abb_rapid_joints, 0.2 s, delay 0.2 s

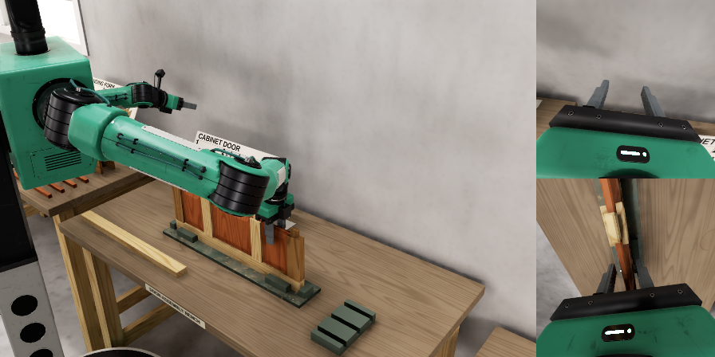R joints 68 55 -96 102 -107 70 123, 532 -311 942, -1 1 -100, 96 29 0, 36. L joints 7 57 -21 122 -1 -63 67, 600 422 1110, 87 26 -42, 29 -96 1, 60. Torso joints 819. Base. Camera -114 -1390 1775, 45 77 -46, 85 -52 -3
T_ROB_R: MoveAbsJ [68.2,55.3,-95.8,101.9,-107.4,69.5,123.2], vmax, fine, tool0;
T_ROB_R: g_MoveTo 36.3;
T_ROB_L: MoveAbsJ [7.0,57.3,-20.9,122.4,-0.9,-62.5,66.7], vmax, fine, tool0;
T_ROB_L: g_MoveTo 60.4;
Set_torso [819.1];
Set_base [0.0,0.0,0.0];

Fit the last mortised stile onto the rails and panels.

T_ROB_R: MoveAbsJ [74.3,58.4,-93.4,109.3,-101.2,75.6,125.0], vmax, fine, tool0;
T_ROB_R: g_MoveTo 58.3;
Set_base [0.0,0.1,0.0];
